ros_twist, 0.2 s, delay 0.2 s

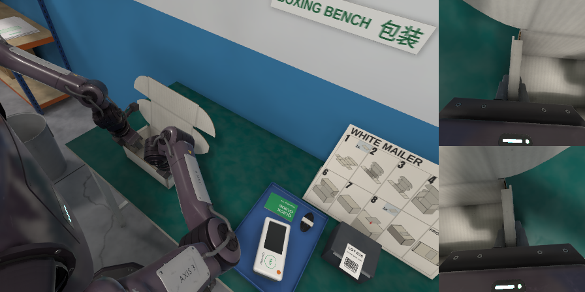R 445 139 29, 37 7 -93, 19 -98 0, 13. L 400 348 30, 36 7 -93, 19 -98 0, 12. Base. Camera 174 -284 732, 50 46 -74, 74 -66 9

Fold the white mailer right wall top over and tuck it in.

right_twist: {linear: {x: 0.036, y: -0.094, z: 0.002}, angular: {x: 0.00, y: 0.01, z: 0.03}}
right_gripper: {position: 0.011}
left_twist: {linear: {x: 0.027, y: -0.095, z: 0.002}, angular: {x: 0.01, y: 0.00, z: 0.02}}
left_gripper: {position: 0.003}
cmd_vel: {linear: {x: 0.000, y: 0.000}, angular: {z: 0.00}}
